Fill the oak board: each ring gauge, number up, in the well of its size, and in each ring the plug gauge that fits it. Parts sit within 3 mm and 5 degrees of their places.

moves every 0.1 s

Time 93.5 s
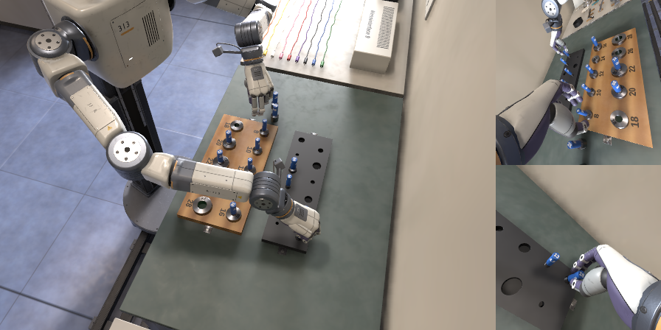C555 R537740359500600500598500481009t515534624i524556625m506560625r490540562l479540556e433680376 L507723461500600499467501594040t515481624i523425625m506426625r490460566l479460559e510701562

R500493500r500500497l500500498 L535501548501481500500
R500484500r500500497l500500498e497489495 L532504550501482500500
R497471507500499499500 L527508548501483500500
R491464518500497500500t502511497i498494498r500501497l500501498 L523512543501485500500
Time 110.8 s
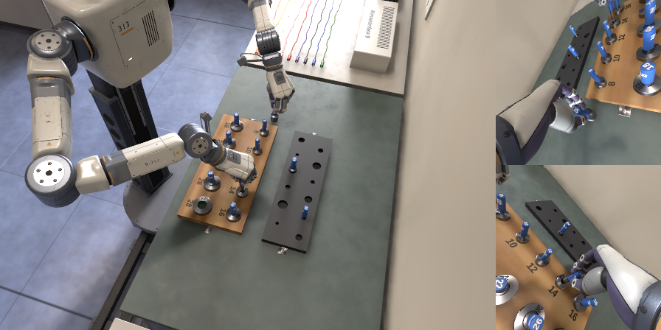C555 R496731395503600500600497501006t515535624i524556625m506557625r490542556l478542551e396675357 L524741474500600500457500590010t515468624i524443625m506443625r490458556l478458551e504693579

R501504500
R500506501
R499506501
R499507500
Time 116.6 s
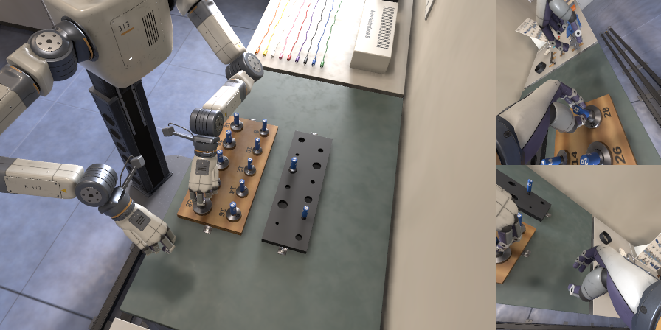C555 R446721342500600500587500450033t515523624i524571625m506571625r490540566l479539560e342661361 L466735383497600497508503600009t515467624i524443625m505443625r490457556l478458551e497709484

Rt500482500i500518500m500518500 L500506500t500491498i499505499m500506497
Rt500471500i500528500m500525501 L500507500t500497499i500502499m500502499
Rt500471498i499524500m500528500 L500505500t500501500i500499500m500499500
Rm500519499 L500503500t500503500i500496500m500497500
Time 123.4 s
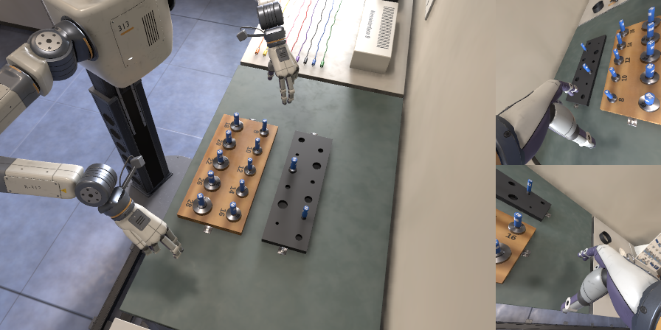C555 R445721342500600500587500450096t515488623i523606624m506606625r490540566l479539560e342661361 L524715471500600500457500591096t515512623i524394624m506394625r490460566l478461560e511687574

hold
hold
hold
hold
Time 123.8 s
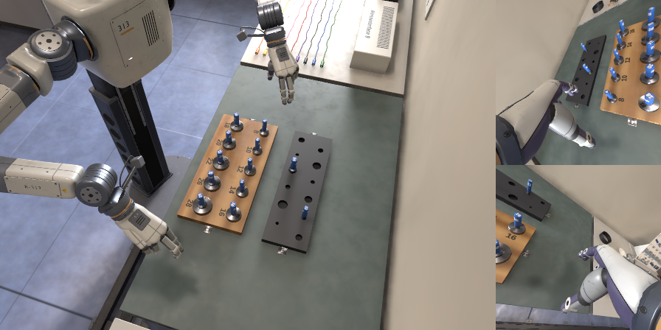C555 R446721342500600500587500450096t515488623i523606624m506606625r490540566l479539560e342661361 L524715471500600500458500591096t515512623i524394624m506394625r490460566l478461560e511687574

hold
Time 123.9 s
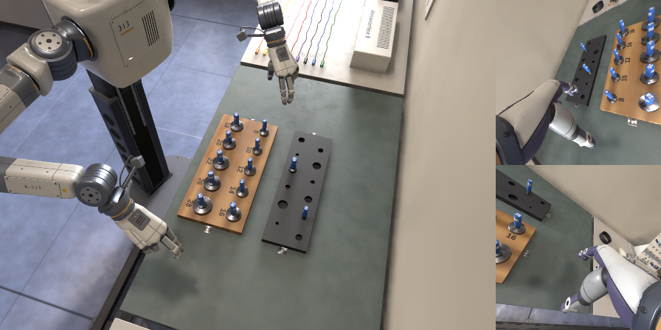C555 R446721342500600500587500450096t515488623i523606624m506606625r490540566l479539560e342661361 L524715471500600500458500591096t515512623i524394624m506394625r490460566l478461560e511687574

hold
hold
hold
hold
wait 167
done
